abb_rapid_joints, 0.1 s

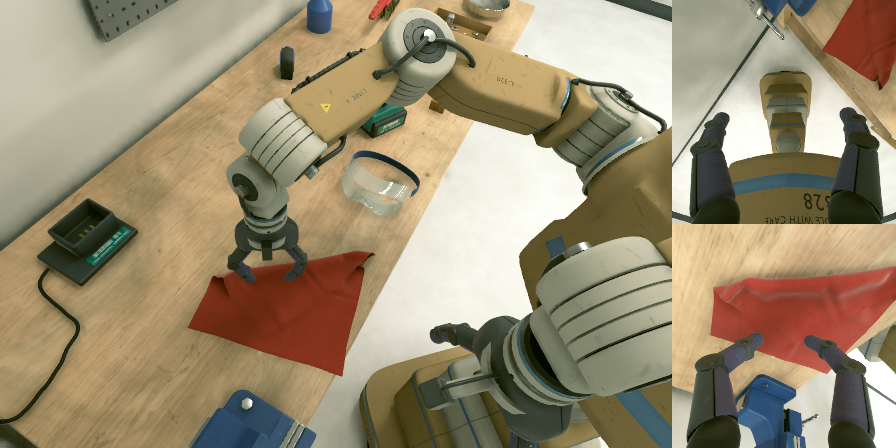R joints 110 23 -119 63 -72 28 -39, 505 -282 85, 3 10 -99, -98 17 -1, 48, tips 0 -33 146, 0 32 147. L joints 148 -14 -117 74 -63 63 -89, 347 5 277, 0 0 -100, 0 -100 0, 126, tips 0 75 146, 0 -74 147. Torso joints 504. Camera 536 38 709, -22 -52 -82, -96 27 9
T_ROB_R: MoveAbsJ [109.5,23.0,-119.4,63.3,-72.5,27.9,-39.0], vmax, fine, tool0;
T_ROB_R: g_MoveTo 47.8;
T_ROB_R: Set_thumb [0.0,-32.5,145.9];
T_ROB_R: Set_index [0.0,31.9,146.5];
T_ROB_L: MoveAbsJ [147.6,-14.1,-117.2,74.5,-63.2,63.2,-89.5], vmax, fine, tool0;
T_ROB_L: g_MoveTo 126.1;
T_ROB_L: Set_thumb [0.0,74.6,146.0];
T_ROB_L: Set_index [0.0,-74.1,146.5];
Set_torso [503.6];

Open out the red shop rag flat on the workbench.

T_ROB_R: MoveAbsJ [108.2,19.3,-120.4,55.4,-72.6,30.2,-33.1], vmax, fine, tool0;
T_ROB_R: g_MoveTo 48.1;
T_ROB_R: Set_thumb [0.0,-32.2,145.9];
T_ROB_R: Set_index [0.0,32.6,146.5];
T_ROB_L: MoveAbsJ [147.7,-14.2,-117.2,74.4,-63.2,63.5,-89.5], vmax, fine, tool0;
